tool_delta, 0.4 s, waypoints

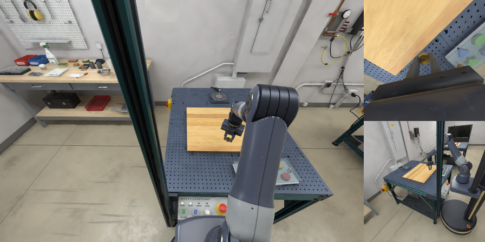R 274 639 532, -1 100 0, 87 1 -49, 27. Base. Head 0 43. Camera 776, 0 68 73, 100 0 0

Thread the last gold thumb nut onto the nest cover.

R507555502500500508473 B500500500
